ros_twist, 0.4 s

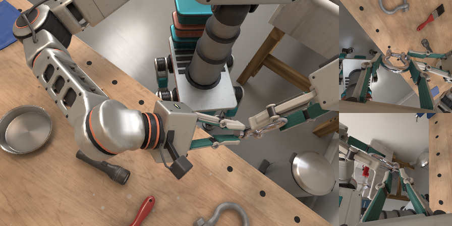R 542 -182 265, -1 94 -35, 68 -25 -69, 20. L 540 -110 303, 0 -34 -94, 0 -94 34, 72. Camera 673 -385 715, -38 15 -91, 14 98 11

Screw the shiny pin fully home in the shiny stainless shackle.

right_twist: {linear: {x: 0.000, y: 0.000, z: -0.001}, angular: {x: -0.02, y: 0.00, z: 0.00}}
right_gripper: {position: 0.035}
left_twist: {linear: {x: 0.000, y: 0.000, z: 0.000}, angular: {x: 0.00, y: 0.00, z: 0.00}}
left_gripper: {position: 0.062}
